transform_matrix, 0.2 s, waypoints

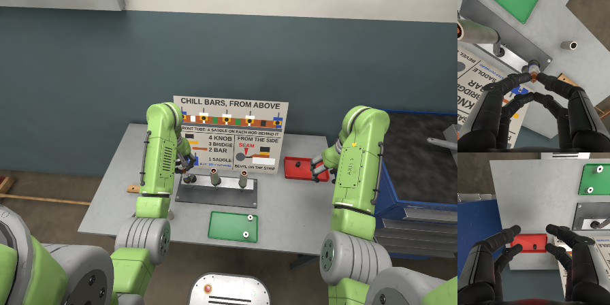R 473 -288 1024, 0 0 -100, -1 100 0, 40, tips 18 -28 147, 18 28 147, -18 28 146, -18 -28 146. L 492 213 981, 0 0 -100, -56 83 0, 7, tips 19 12 144, 18 -12 144, -18 -5 142, -18 5 142. Base. Head 5 55. Camera 105 6 1647, 57 5 -82, 9 -100 0
right matrix: -1.000 -0.010 0.004 0.473 -0.010 1.000 0.000 -0.288 -0.004 0.000 -1.000 1.024; gripper: 0.040; thumb: 0.018 -0.028 0.147; index: 0.018 0.028 0.147; middle: -0.018 0.028 0.146; ring: -0.018 -0.028 0.146
left matrix: -0.827 -0.562 -0.002 0.492 -0.562 0.827 -0.004 0.213 0.004 -0.002 -1.000 0.981; gripper: 0.007; thumb: 0.019 0.012 0.144; index: 0.018 -0.012 0.144; middle: -0.018 -0.005 0.142; ring: -0.018 0.005 0.142
base: 0.000 0.000 0.000
head: 0.086 0.959

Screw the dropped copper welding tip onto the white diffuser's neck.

right matrix: -1.000 -0.010 0.004 0.473 -0.010 1.000 -0.001 -0.288 -0.004 -0.001 -1.000 1.024
left matrix: -0.909 -0.418 0.005 0.494 -0.418 0.909 -0.003 0.211 -0.003 -0.005 -1.000 0.980; gripper: 0.000; thumb: 0.019 -0.009 0.133; index: 0.018 0.019 0.126; middle: -0.018 0.021 0.127; ring: -0.018 -0.020 0.127
head: 0.087 0.959
